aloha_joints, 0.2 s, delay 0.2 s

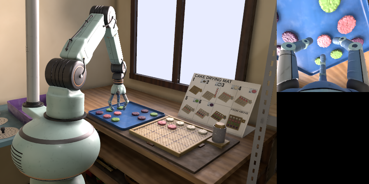R joints -28 43 102 -4 32 -79, 442 238 864, -1 -1 -100, -34 94 0, 60, tips 0 -38 146, 33 18 147, -33 19 146. Torso joints 315. Base. Camera -440 -858 1349, 67 70 -26, 73 -69 2
[-0.484, 0.748, 1.774, -0.076, 0.556, -1.375, 0.42, 0.000, -0.038, 0.146, 0.033, 0.018, 0.147, -0.033, 0.019, 0.146, 0.315, 0.000, 0.000, 0.000]

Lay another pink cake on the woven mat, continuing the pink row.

[-0.491, 0.756, 1.770, -0.068, 0.548, -1.375, 0.42, 0.000, -0.038, 0.146, 0.033, 0.018, 0.147, -0.032, 0.019, 0.146, 0.315, 0.000, 0.000, 0.000]
